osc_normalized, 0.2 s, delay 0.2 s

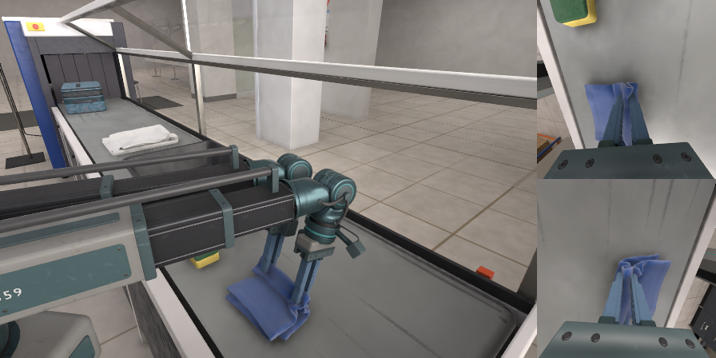R 336 -610 40, -21 22 -95, -69 65 31, 12. L 416 -531 40, -21 21 -95, 69 -65 -30, 10. Camera -139 -611 529, 90 13 -42, 13 -99 -1

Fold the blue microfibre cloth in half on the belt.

[0.102, -0.098, -0.033, -0.096, -0.091, -0.001, 0.79, 0.100, -0.099, -0.032, -0.089, -0.094, 0.000, 0.82]
